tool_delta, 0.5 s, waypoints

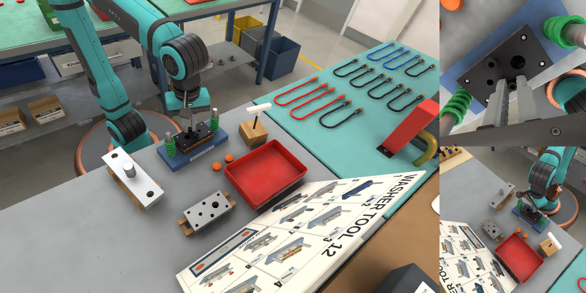R -61 502 479, 0 100 0, -96 0 -26, 12. Camera 575, 5 77 63, 100 -6 0

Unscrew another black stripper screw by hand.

R500500500500500500515
